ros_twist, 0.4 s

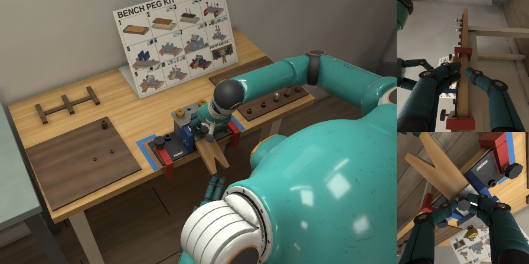R 435 -5 97, 39 -1 -92, 58 78 24, 16, tips 0 -17 145, 12 16 146, -12 15 147. L 313 19 -7, 64 -77 0, 1 0 -100, 6, tips 0 12 145, 12 -11 147, -12 -11 147. Base. Camera -166 425 934, 54 -37 -75, -53 -85 3

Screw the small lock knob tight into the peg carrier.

right_twist: {linear: {x: -0.002, y: 0.004, z: 0.000}, angular: {x: 0.75, y: -0.02, z: -1.79}}
right_gripper: {position: 0.001}
right_thumb: {thumb_x: 0.000, thumb_y: 0.000, thumb_z: 0.000}
right_index: {index_x: 0.000, index_y: 0.000, index_z: 0.000}
right_middle: {middle_x: 0.000, middle_y: 0.000, middle_z: 0.000}
left_twist: {linear: {x: 0.000, y: 0.000, z: 0.000}, angular: {x: 0.00, y: 0.00, z: 0.00}}
left_gripper: {position: 0.007}
left_thumb: {thumb_x: 0.000, thumb_y: 0.000, thumb_z: 0.000}
left_index: {index_x: 0.000, index_y: 0.000, index_z: 0.000}
left_middle: {middle_x: 0.000, middle_y: 0.000, middle_z: 0.000}
cmd_vel: {linear: {x: 0.000, y: 0.000}, angular: {z: 0.000}}
